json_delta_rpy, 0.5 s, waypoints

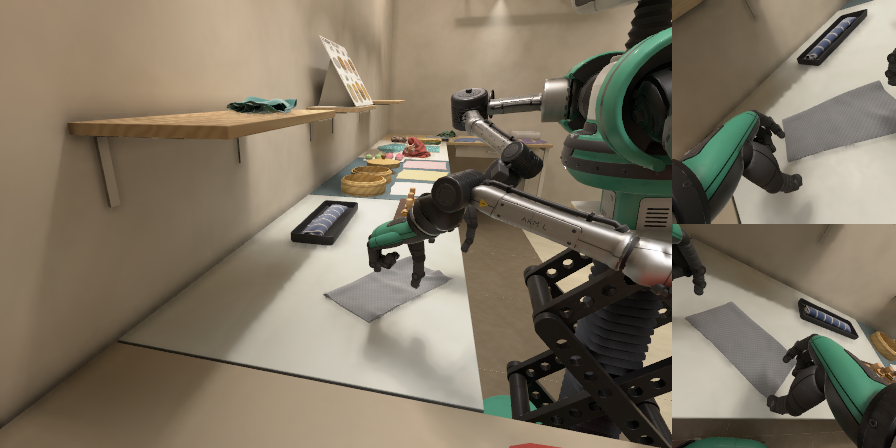R 330 71 100, 9 13 -99, 97 -22 6, 38, tips 15 10 124, 15 83 125, 6 44 75, -10 40 66, -22 39 60. L 406 265 102, 2 -17 -98, -95 31 -8, 43, tips 15 -6 124, 15 -84 125, 6 -44 74, -10 -40 67, -21 -38 60. Base. Camera 288 868 406, 34 -88 -33, -93 -36 0

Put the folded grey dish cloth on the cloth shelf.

{"right": {"position": {"x": 45.9, "y": -12.2, "z": -2.8}, "rotation": {"roll": 4.4, "pitch": 0.4, "yaw": 20.9}, "grip": 0.37, "thumb": {"thumb_x": 0.0, "thumb_y": 1.4, "thumb_z": 0.1}, "index": {"index_x": 0.0, "index_y": -1.8, "index_z": 0.1}, "middle": {"middle_x": 0.0, "middle_y": 0.0, "middle_z": -1.0}, "ring": {"ring_x": 0.0, "ring_y": -0.1, "ring_z": 0.5}, "little": {"little_x": 0.5, "little_y": 0.5, "little_z": 0.5}}, "left": {"position": {"x": -2.6, "y": -19.6, "z": -3.8}, "rotation": {"roll": -2.9, "pitch": 2.5, "yaw": 20.8}, "grip": 0.36, "thumb": {"thumb_x": -1.0, "thumb_y": -2.0, "thumb_z": 0.1}, "index": {"index_x": 0.0, "index_y": 1.8, "index_z": 0.0}, "middle": {"middle_x": 1.0, "middle_y": 0.0, "middle_z": 0.0}, "ring": {"ring_x": 0.0, "ring_y": 0.0, "ring_z": -1.0}, "little": {"little_x": 0.0, "little_y": -1.0, "little_z": 0.0}}}
